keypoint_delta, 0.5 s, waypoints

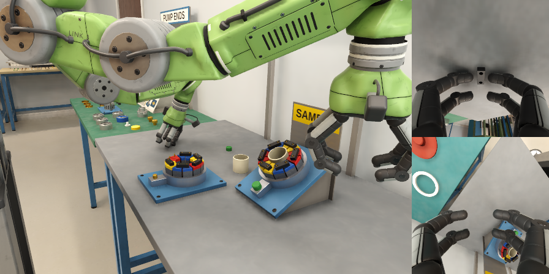R 210 181 398, 6 99 13, -93 1 36, 40, tips 18 -28 131, 18 28 131, -18 27 130, -18 -27 130. L -151 377 1091, -36 93 10, -26 0 -96, 22, tips 19 19 130, 18 -19 130, -18 -20 130, -18 19 130. Base. Camera 1263, 0 31 95, 100 1 0

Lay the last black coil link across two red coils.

R501500500495501501503500498t500499500i500500500m500500500r500500500 L500500500504499514496500486t500493500i500509500m500509500r500491500 B500500500
